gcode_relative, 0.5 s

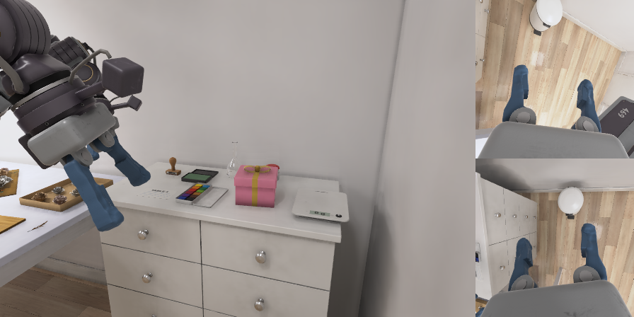R 298 -294 309, 47 -13 -88, -46 -88 -12, 72. L 299 49 260, 9 -50 -86, -64 -69 34, 72. Base. Camera 275 -603 432, 43 86 -28, 89 -45 1

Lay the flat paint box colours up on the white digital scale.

M100 (base) -10.0 -27.9 -10.3
